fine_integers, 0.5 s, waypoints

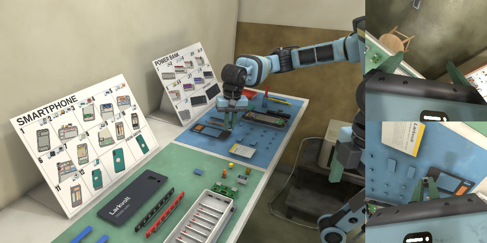R 524 -156 876, 0 0 -100, 97 25 0, 14. L 290 389 1041, 0 0 -100, -25 97 0, 110. Base. Camera 530 855 1418, 16 -87 -46, -98 -17 0
52429,-15600,87634,19183,24815,16,1370,28989,38924,104063,4032,-31121,-16,11000,0,0,0

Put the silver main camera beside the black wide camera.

46972,-26733,87482,24536,19612,-90,1178,28998,38919,104084,4033,-31124,-27,11000,-2,-6,0
